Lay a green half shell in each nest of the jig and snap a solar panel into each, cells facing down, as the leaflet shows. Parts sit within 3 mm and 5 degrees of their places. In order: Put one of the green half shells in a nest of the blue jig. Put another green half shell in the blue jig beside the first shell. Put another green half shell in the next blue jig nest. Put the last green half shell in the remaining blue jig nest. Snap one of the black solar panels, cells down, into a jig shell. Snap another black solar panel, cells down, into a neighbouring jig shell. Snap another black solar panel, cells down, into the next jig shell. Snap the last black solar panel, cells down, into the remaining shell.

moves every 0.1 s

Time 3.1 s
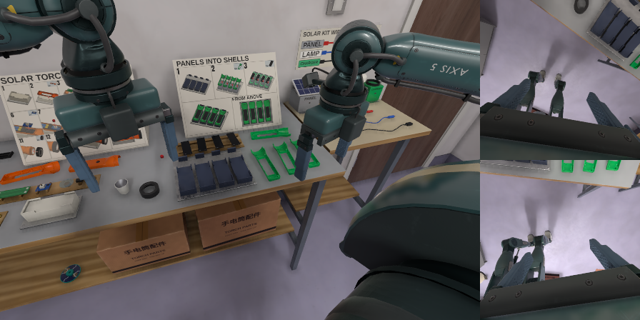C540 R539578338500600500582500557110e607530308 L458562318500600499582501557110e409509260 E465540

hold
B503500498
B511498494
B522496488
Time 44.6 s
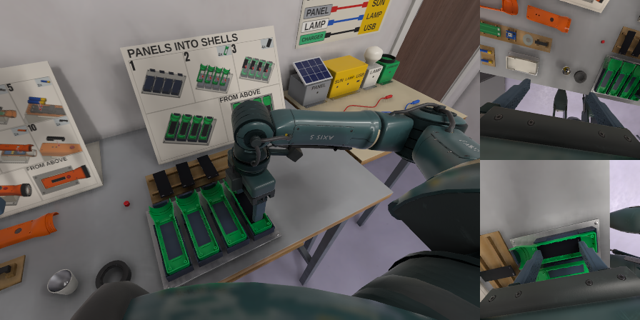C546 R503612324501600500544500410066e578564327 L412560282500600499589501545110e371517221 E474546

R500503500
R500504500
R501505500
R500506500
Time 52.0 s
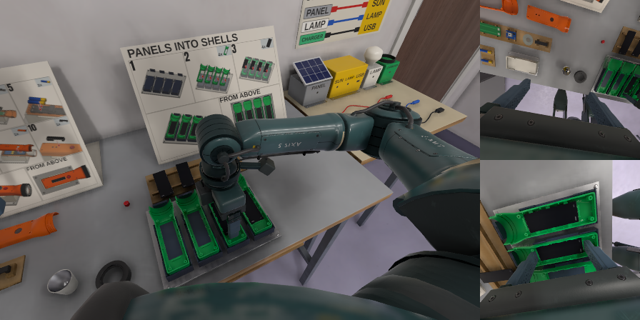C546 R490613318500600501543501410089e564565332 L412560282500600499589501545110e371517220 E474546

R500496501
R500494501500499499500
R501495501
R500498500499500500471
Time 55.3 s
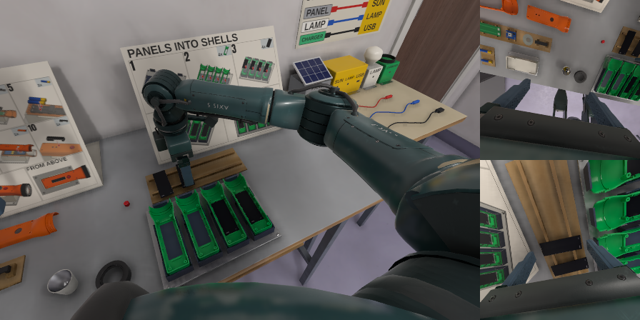C546 R462612351500600501539500408099e536560334 L412560282500600499590501545110e371517221 E474546

R499512498
R499510499
R499507500
R500504500500500500480
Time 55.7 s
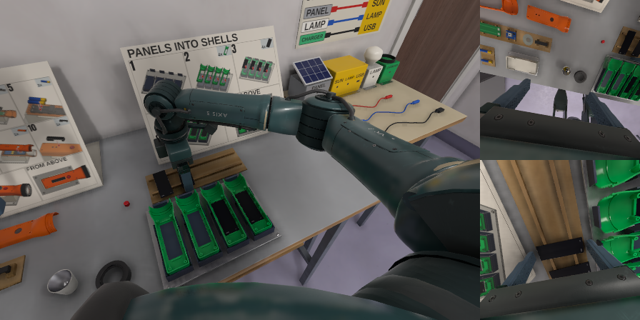C546 R462616351501600501539500408099e535562334 L412560282500600499589501545110e371517220 E474546

R500502499
R500501499
hold
R500500499
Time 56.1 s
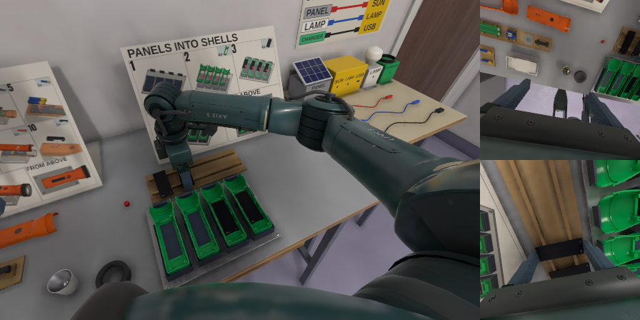C546 R462617350501600501539500408085e535562333 L412560282500600499589501545110e371517220 E474546

R500500499500500500491
hold
R500498500
R501489500
R502478498
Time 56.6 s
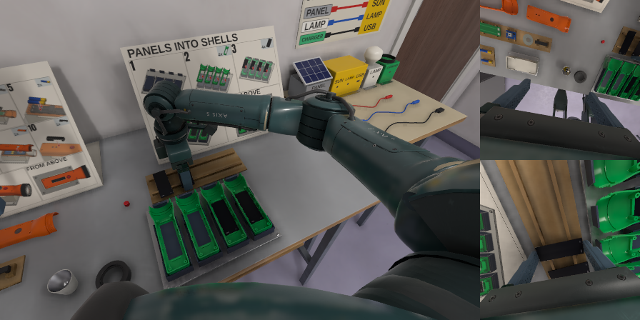C546 R462615350501600501539500408085e535562334 L412560282500600499589501545110e371517220 E474546

R506472486500499500500
R510474473
R514484463500498500500
R516494456499498500500
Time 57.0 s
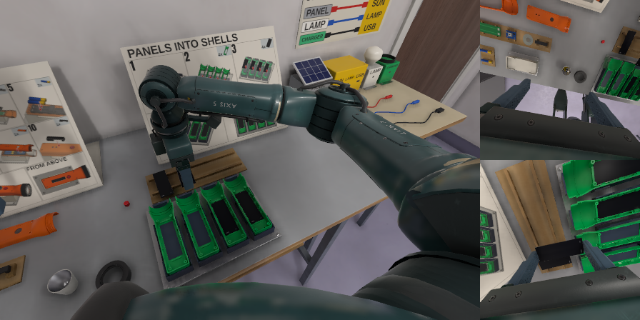C546 R466605340500600501541501409085e541559335 L412560282500600499590501545110e371517220 E474546

R516500451499498500500
R515501451
R516501456499499500500e508503499
R517502462499499500500e509497501
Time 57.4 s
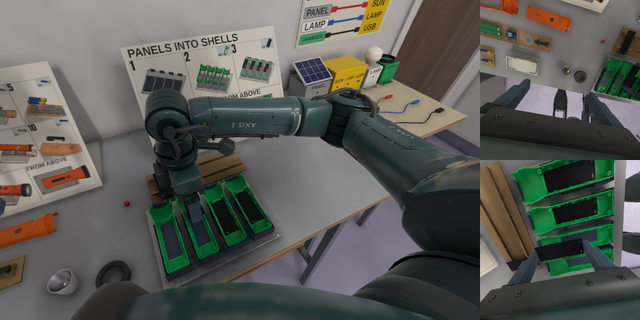C546 R473605319499600501543501410085e546561335 L412560282500600499589501545110e371517221 E474546

R513508473e506499500
R507513485
R502511493
R500507497
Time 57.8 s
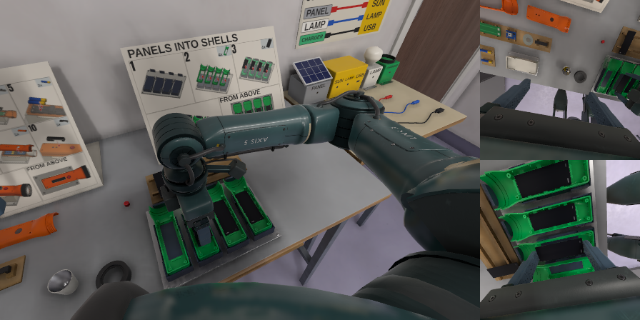C546 R476609311500600500543500410085e548562334 L412560282500600499590501545110e371517220 E474546

R499503499500499500500
hold
hold
R500504501
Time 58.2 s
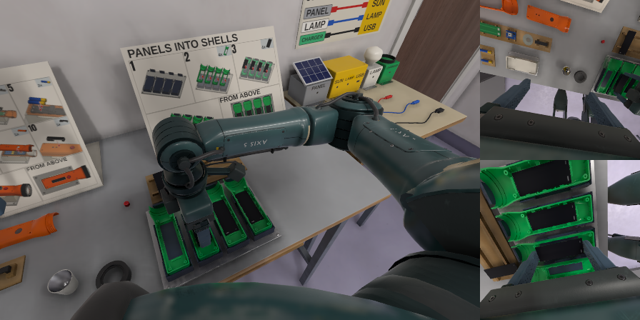C546 R476610311500600500544500410085e548563334 L412560282500600499589501545110e371517220 E474546

R500509501
R500509501
R500507500
R501504500
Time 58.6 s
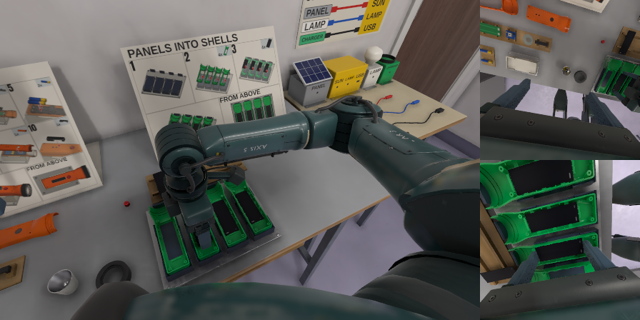C546 R476613311500600500544500410085e548564334 L412560282500600499589501545110e371517220 E474546

hold
hold
R500501500
R500501500500501499514
R500501500500500499504
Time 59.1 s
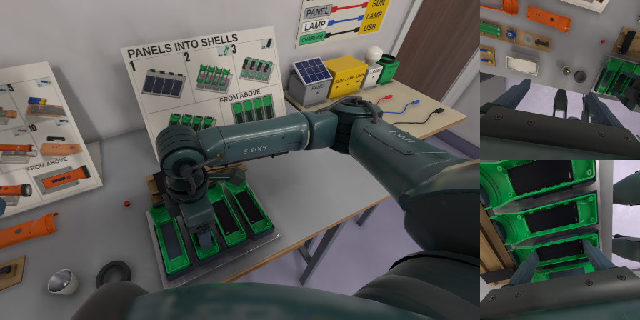C546 R476613311500600501544501410087e548564334 L412560282500600499589501545110e371517221 E474546

R500501501500500500500
hold
hold
R500498500
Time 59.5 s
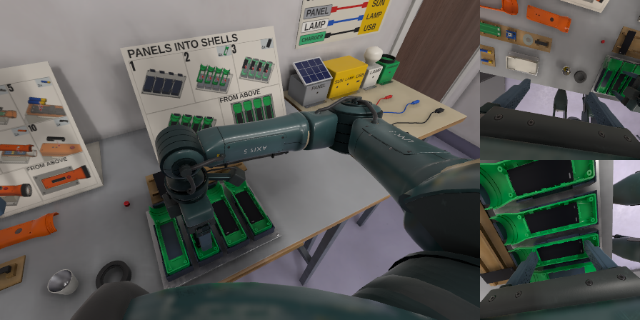C546 R476613311500600501544501410089e548564334 L412560282500600499589501545110e371517221 E474546

R500495500
R500494500
R500496500499500500471
R500499500
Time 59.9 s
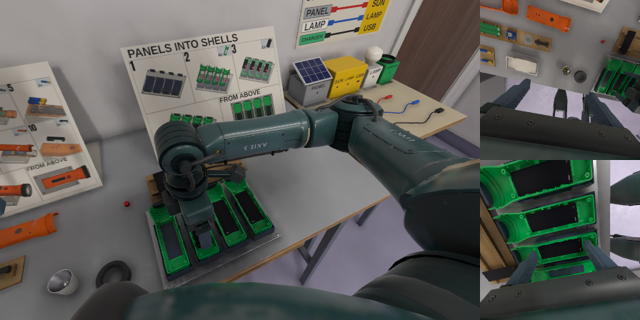C546 R476611311500600500544500410088e548563334 L412560282500600499589501545110e371517221 E474546

R500501500
R499502500
R499503500
R499504500
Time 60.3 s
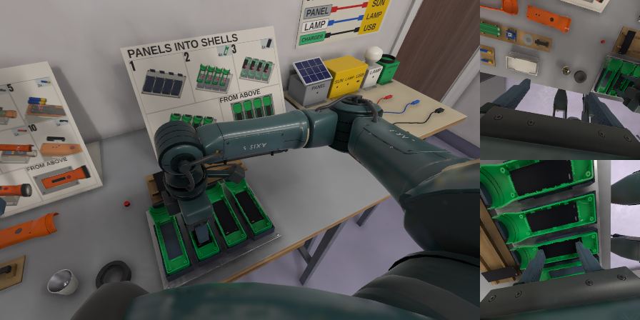C546 R476612312500600500544500410060e548564334 L412560282500600499589501545110e371517220 E474546

R500504500
R500505499
R500505499
hold
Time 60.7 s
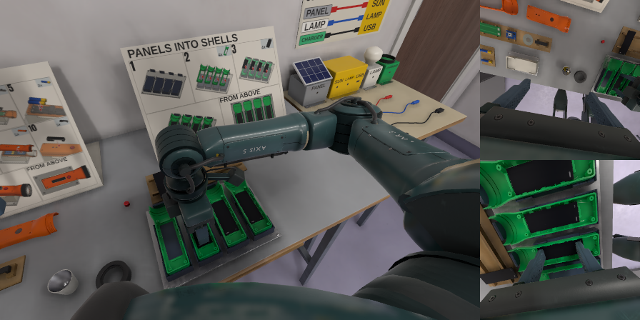C546 R476613312500600500544500410060e548565334 L412560282500600499590501545110e371517221 E474546

hold
R501493500
R499483502
R490480511
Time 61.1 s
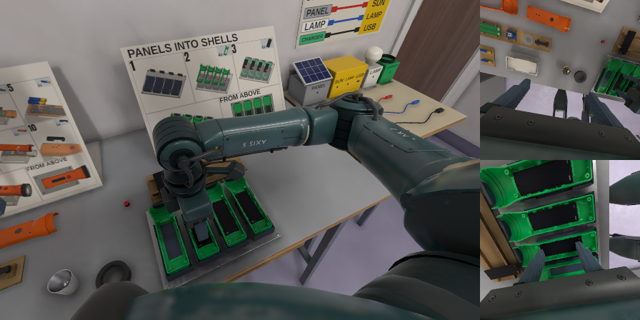C546 R476609312500600500544500410060e548563334 L412560282500600499590501545110e371517220 E474546

R480484522500499500538
R472491532
R468497537500499500500
R467499538501498500500
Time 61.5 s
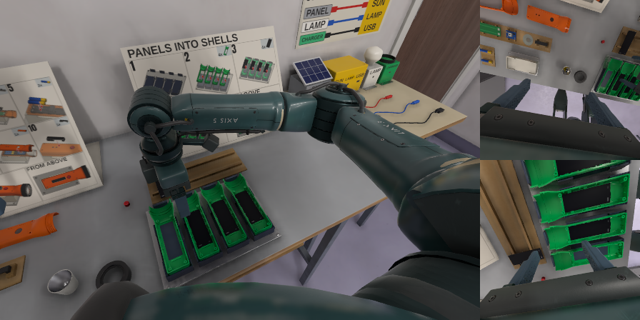C546 R463606326500600499545499411087e539559335 L412560282500600499589501545110e371517220 E474546

R468500538
R469502536
R471505532500499501500
R481509522
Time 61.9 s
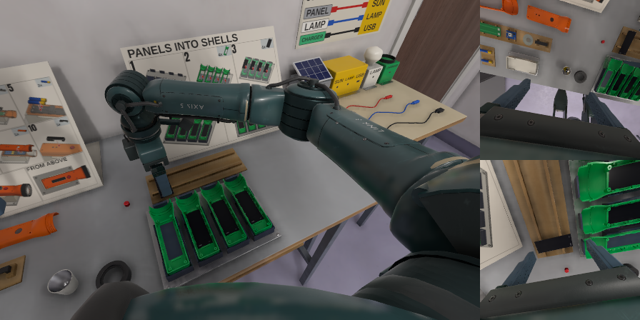C546 R450607341500600499547499412098e526556333 L412560282500600499589501545110e371517220 E474546

R490513512
R496512505501500500500
R500508501
R501504500
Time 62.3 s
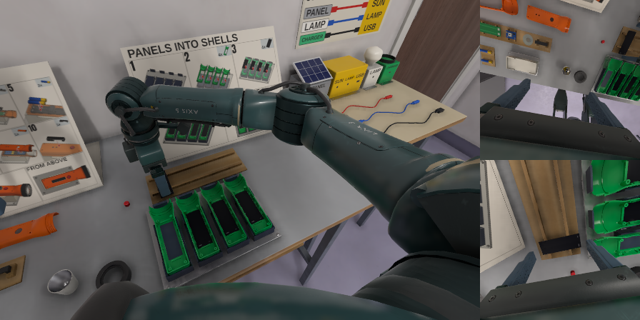C546 R449611343501600500547500412098e523557332 L412560282500600499590501545110e371517220 E474546

hold
hold
hold
R500505501
R500510501
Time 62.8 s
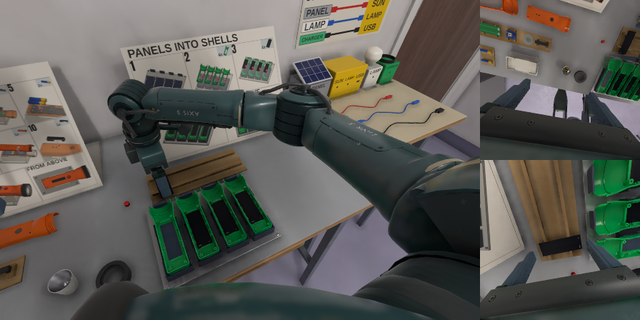C546 R449613343500600500547500412098e524558332 L412560282500600499589501545110e371517221 E474546

R500511501
R500510501
R500507501
R501504500500500500481
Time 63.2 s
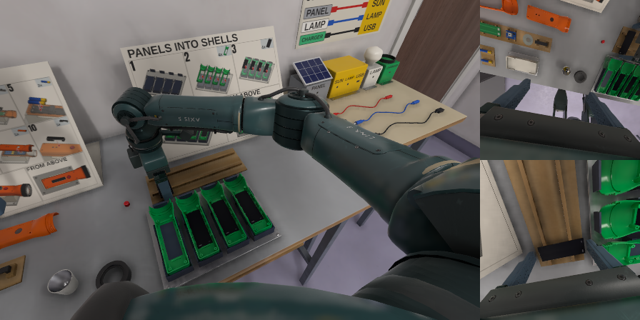C546 R449616344500600500547500412098e524559331 L412560282500600499589501545110e371517220 E474546

hold
R501501499
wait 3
R500500500500500500492
hold
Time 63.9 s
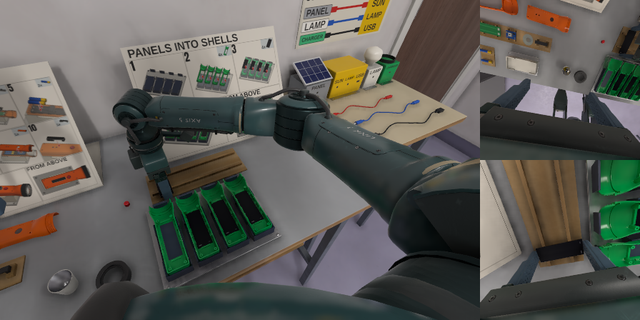C546 R449617343500600500547500412085e524560331 L412560282500600499589501545110e371517220 E474546

hold
R500489499
R501477497
R506472486
R511475473500501500500
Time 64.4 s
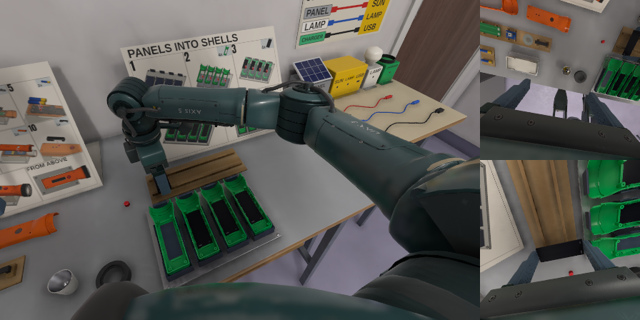C546 R451609341500600500547500412085e526557333 L412560282500600499589501545110e371517220 E474546

R514485462
R515496456
R517501453499501499500
R517501453499502500500
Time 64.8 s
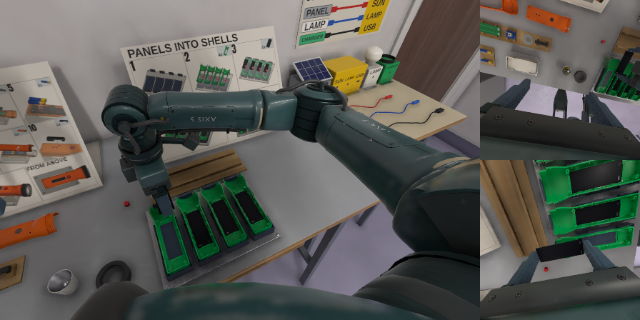C546 R457605322500600501545501411085e531558334 L412560282500600499590501545110e371517220 E474546

R516500456
R513502461499501499500e500511497
R507508473
R503512485
